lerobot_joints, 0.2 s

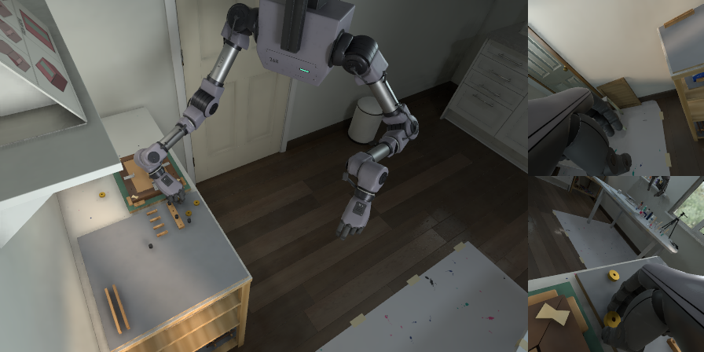R joints 26 11 52 49 -86 -102, 483 -270 25, 0 4 -100, 0 100 4, 21, tips 15 26 124, 22 61 126, 5 63 126, -11 40 66, -27 38 60. L joints -20 42 122 25 -59 24, 402 401 202, 1 -1 -100, -100 1 -1, 34, tips 15 -23 124, 23 -71 125, 5 -71 125, -11 -40 66, -27 -38 60. Torso joints 709. Base. Camera 1126 388 1142, -63 -26 -73, -46 88 8
{"right_j1.pos": 26.4, "right_j2.pos": 11.5, "right_j3.pos": 51.9, "right_j4.pos": 49.3, "right_j5.pos": -85.7, "right_j6.pos": -102.5, "right_grip.pos": 22, "right_thumb_x.pos": 15.2, "right_thumb_y.pos": 26.2, "right_thumb_z.pos": 124.2, "right_index_x.pos": 21.7, "right_index_y.pos": 61.3, "right_index_z.pos": 125.7, "right_middle_x.pos": 5.0, "right_middle_y.pos": 62.7, "right_middle_z.pos": 125.5, "right_ring_x.pos": -11.3, "right_ring_y.pos": 39.9, "right_ring_z.pos": 65.9, "right_little_x.pos": -27.1, "right_little_y.pos": 38.0, "right_little_z.pos": 59.9, "left_j1.pos": -20.4, "left_j2.pos": 42.2, "left_j3.pos": 122.1, "left_j4.pos": 25.1, "left_j5.pos": -59.4, "left_j6.pos": 24.1, "left_grip.pos": 35, "left_thumb_x.pos": 15.2, "left_thumb_y.pos": -22.6, "left_thumb_z.pos": 124.0, "left_index_x.pos": 22.7, "left_index_y.pos": -71.2, "left_index_z.pos": 125.2, "left_middle_x.pos": 5.0, "left_middle_y.pos": -71.3, "left_middle_z.pos": 125.1, "left_ring_x.pos": -11.3, "left_ring_y.pos": -40.4, "left_ring_z.pos": 65.5, "left_little_x.pos": -27.1, "left_little_y.pos": -37.9, "left_little_z.pos": 59.8, "t1.pos": 709.4, "forward.pos": 0.0, "left.pos": 0.0, "turn_left.pos": 0.0}

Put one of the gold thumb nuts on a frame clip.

{"right_j1.pos": 26.3, "right_j2.pos": 11.6, "right_j3.pos": 52.4, "right_j4.pos": 49.4, "right_j5.pos": -86.0, "right_j6.pos": -102.2, "right_grip.pos": 4, "right_thumb_x.pos": 16.2, "right_thumb_y.pos": 37.2, "right_thumb_z.pos": 122.2, "right_index_x.pos": 21.7, "right_index_y.pos": 59.3, "right_index_z.pos": 124.7, "right_middle_x.pos": 5.0, "right_middle_y.pos": 56.7, "right_middle_z.pos": 123.5, "right_ring_x.pos": -11.3, "right_ring_y.pos": 39.9, "right_ring_z.pos": 62.9, "right_little_x.pos": -27.1, "right_little_y.pos": 38.0, "right_little_z.pos": 56.9, "left_j1.pos": -20.4, "left_j2.pos": 42.1, "left_j3.pos": 122.1, "left_j4.pos": 25.1, "left_j5.pos": -59.4, "left_j6.pos": 24.1, "left_grip.pos": 35, "left_thumb_x.pos": 15.1, "left_thumb_y.pos": -22.7, "left_thumb_z.pos": 124.0, "left_index_x.pos": 22.7, "left_index_y.pos": -71.3, "left_index_z.pos": 125.3, "left_middle_x.pos": 5.0, "left_middle_y.pos": -71.1, "left_middle_z.pos": 124.3, "left_ring_x.pos": -11.4, "left_ring_y.pos": -40.4, "left_ring_z.pos": 65.6, "left_little_x.pos": -27.2, "left_little_y.pos": -38.1, "left_little_z.pos": 59.3, "t1.pos": 709.4, "forward.pos": 0.0, "left.pos": 0.1, "turn_left.pos": 0.0}
